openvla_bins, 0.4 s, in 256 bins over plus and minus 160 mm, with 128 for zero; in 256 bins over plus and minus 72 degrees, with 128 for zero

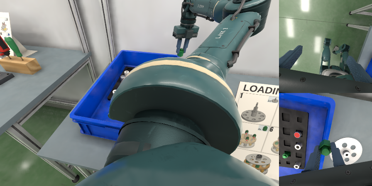R 227 -231 670, 0 74 67, 98 -13 14, 26. L -376 179 -99, 0 74 67, 31 -64 71, 110. Base. Head -72 42. Camera 474, 0 -74 -67

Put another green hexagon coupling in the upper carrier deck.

128 128 128 128 128 128 3 128 128 128 128 128 128 255 96 130 118 128 128
